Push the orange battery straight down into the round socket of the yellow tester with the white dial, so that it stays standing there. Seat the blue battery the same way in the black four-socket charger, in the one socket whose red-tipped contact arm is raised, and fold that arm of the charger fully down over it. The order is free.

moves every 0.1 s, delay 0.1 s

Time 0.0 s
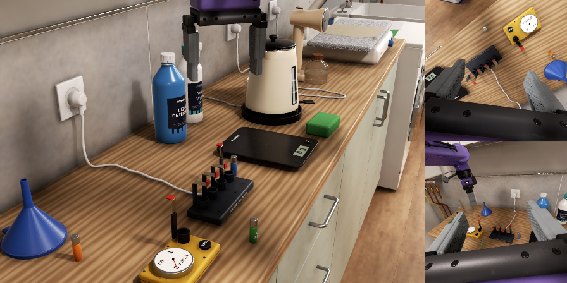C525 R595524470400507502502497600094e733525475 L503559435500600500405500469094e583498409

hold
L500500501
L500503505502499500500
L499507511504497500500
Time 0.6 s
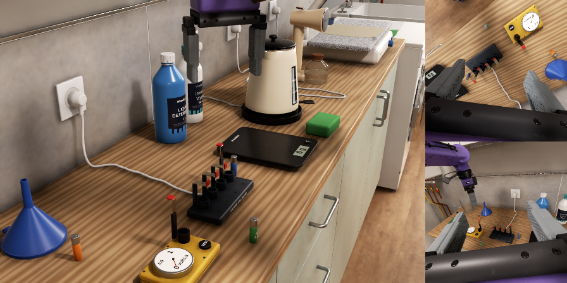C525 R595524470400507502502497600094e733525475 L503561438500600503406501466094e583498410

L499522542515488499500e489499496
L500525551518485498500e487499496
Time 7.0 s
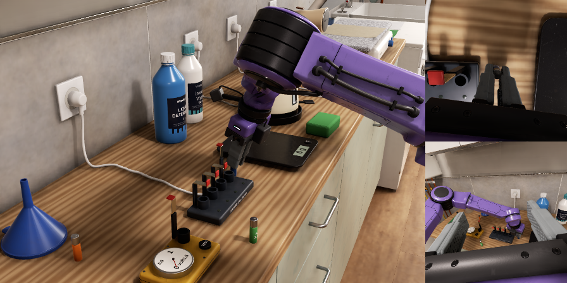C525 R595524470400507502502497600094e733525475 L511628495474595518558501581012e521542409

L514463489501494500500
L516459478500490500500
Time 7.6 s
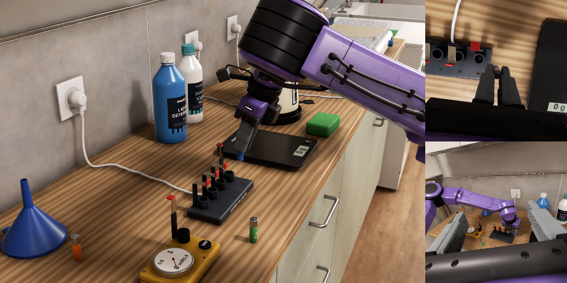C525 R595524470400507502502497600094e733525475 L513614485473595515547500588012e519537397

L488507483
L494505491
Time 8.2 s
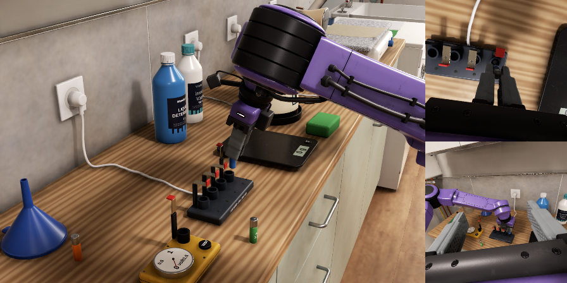C525 R595524470400507502502497600094e733525475 L510616481473595514546500589012e518539393

hold
L498502501
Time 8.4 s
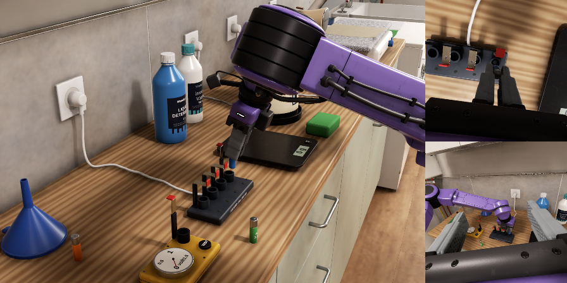C525 R595524470400507502502497600094e733525475 L510616481473595514546500589012e518539393

L497503502
L495504502
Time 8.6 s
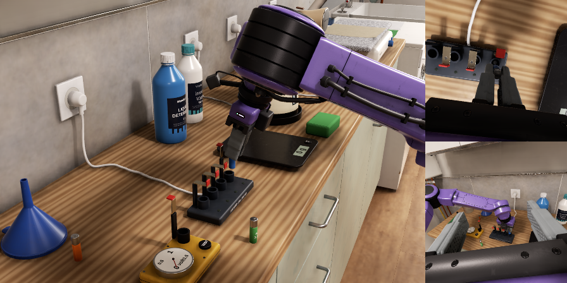C525 R595524470400507502502497600094e733525475 L509617481473595514546500589012e518539394

L495505502501500501500
L496506501
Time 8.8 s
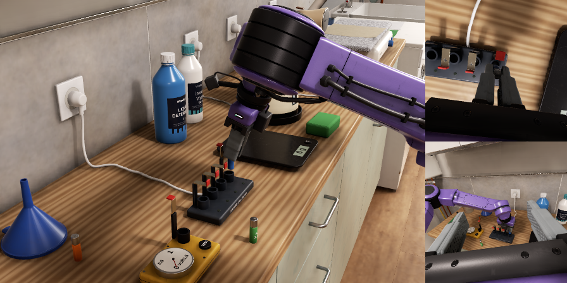C525 R595524470400507502502497600094e733525475 L508617482473595514546500589012e518540394

L498507501
L500508500
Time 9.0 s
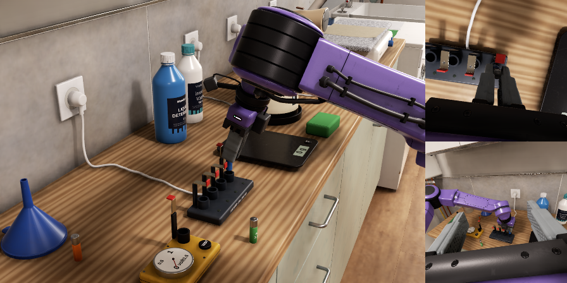C525 R595524470400507502502497600094e733525475 L508618482472595514546500589012e518540394

L500508500
L500508500
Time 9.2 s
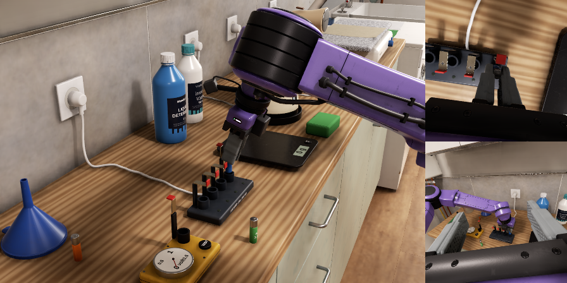C525 R595524470400507502502497600094e733525475 L508620482472595514545500589012e518540394

L500508500
L500508500
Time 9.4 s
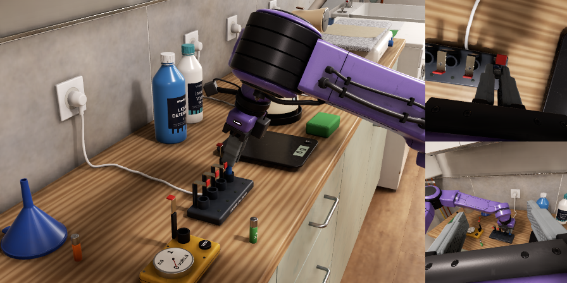C525 R595524470400507502502497600094e733525475 L508621482472595515546500589012e518541395

L500508500
L500507500
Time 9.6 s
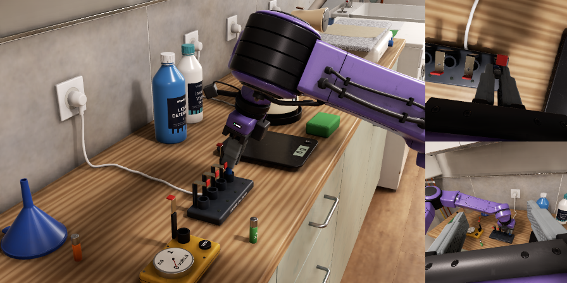C525 R595524470400507502502497600094e733525475 L508622482472595514546500589012e518541395

L500507500
L501507500
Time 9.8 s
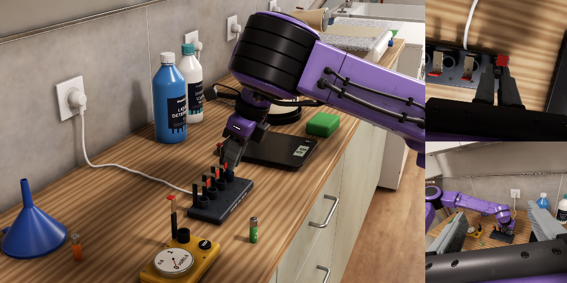C525 R595524470400507502502497600094e733525475 L508623482472595515546500589012e517541395

L501508500
hold
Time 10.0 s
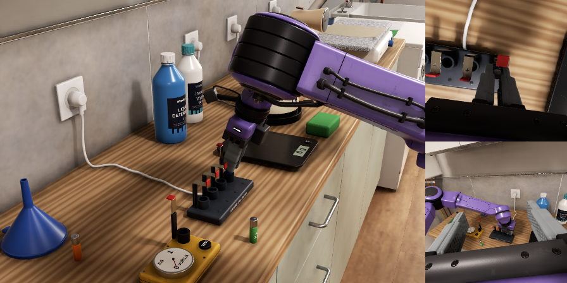C525 R595524470400507502502497600094e733525475 L508624482472595515546500589012e517542396

L500505499
L500500500
